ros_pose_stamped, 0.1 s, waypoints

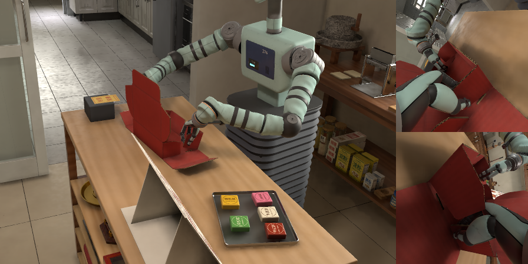R 591 -125 20, 44 1 -90, -2 100 1, 0, tips 13 34 104, 18 43 106, 4 44 104. L 533 115 45, 20 0 -98, 0 100 0, 0, tips 12 -34 104, 18 -43 105, 1 -44 104. Base. Camera 1390 1385 877, -51 -73 -46, -83 56 5
right_pose: {position: {x: 0.5909, y: -0.1250, z: 0.0200}, orientation: {x: -0.009, y: 0.974, z: 0.005, w: 0.227}}
right_gripper: {position: 0.0000}
right_thumb: {thumb_x: 0.0130, thumb_y: 0.0343, thumb_z: 0.1040}
right_index: {index_x: 0.0180, index_y: 0.0431, index_z: 0.1056}
right_middle: {middle_x: 0.0037, middle_y: 0.0442, middle_z: 0.1044}
left_pose: {position: {x: 0.5334, y: 0.1154, z: 0.0450}, orientation: {x: -0.002, y: 0.995, z: -0.002, w: 0.101}}
left_gripper: {position: 0.0000}
left_thumb: {thumb_x: 0.0122, thumb_y: -0.0343, thumb_z: 0.1037}
left_index: {index_x: 0.0182, index_y: -0.0430, index_z: 0.1053}
left_middle: {middle_x: 0.0009, middle_y: -0.0439, middle_z: 0.1043}
base: {forward: 0.0000, left: 0.0000, turn_left: 0.000}

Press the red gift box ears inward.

right_pose: {position: {x: 0.5909, y: -0.1253, z: 0.0172}, orientation: {x: -0.009, y: 0.965, z: -0.013, w: 0.263}}
right_thumb: {thumb_x: 0.0203, thumb_y: 0.0683, thumb_z: 0.0829}
right_index: {index_x: 0.0156, index_y: 0.0197, index_z: 0.0908}
right_middle: {middle_x: 0.0041, middle_y: 0.0359, middle_z: 0.1003}
left_pose: {position: {x: 0.5416, y: 0.1161, z: 0.0296}, orientation: {x: -0.002, y: 0.995, z: 0.000, w: 0.104}}
left_thumb: {thumb_x: 0.0180, thumb_y: -0.0668, thumb_z: 0.0838}
left_index: {index_x: 0.0153, index_y: -0.0197, index_z: 0.0916}
left_middle: {middle_x: 0.0045, middle_y: -0.0347, middle_z: 0.0988}
base: {forward: 0.0000, left: 0.0003, turn_left: 0.000}
